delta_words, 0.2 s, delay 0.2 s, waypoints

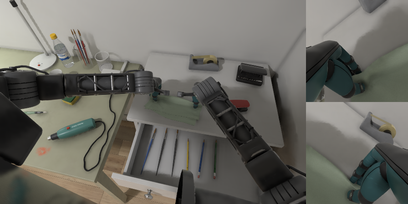R 153 648 473, -1 100 -1, 22 1 98, 15, tips 15 23 124, 21 50 125, 4 55 125, -12 51 122. L -19 648 508, 0 100 -1, -23 -1 -97, 8, tips 15 -33 124, 21 -59 126, 4 -54 126, -12 -52 122. Base. Camera 1523, -4 80 59, 100 5 0

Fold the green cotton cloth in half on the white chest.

R down 5 near 3 tipnear 1 close 5t500499500i500496499m500492500r500496500 L left 2 down 4 near 3 tipnear 1 tipleft 1 close 8t500493500i500510500m500507500r500505500 B500500500
